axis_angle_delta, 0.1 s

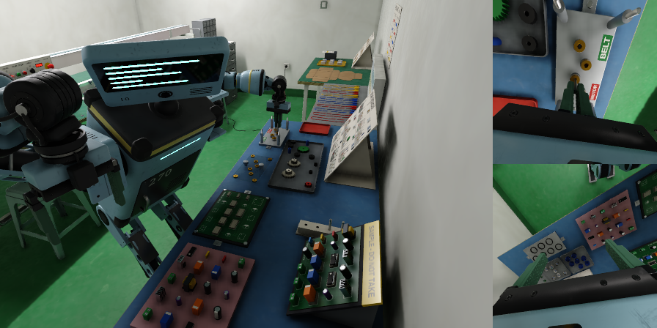R 378 -395 345, 0 0 -100, 0 100 0, 110. L 128 686 68, 0 -1 -100, -99 -17 0, 6. Base. Camera 843 -562 682, -51 69 -51, 81 58 -2

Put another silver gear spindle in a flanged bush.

right position: 0.0 0.0 0.0
left position: 0.0 0.0 0.0; gripper: 2.1
base: 0.0 0.0 0.0
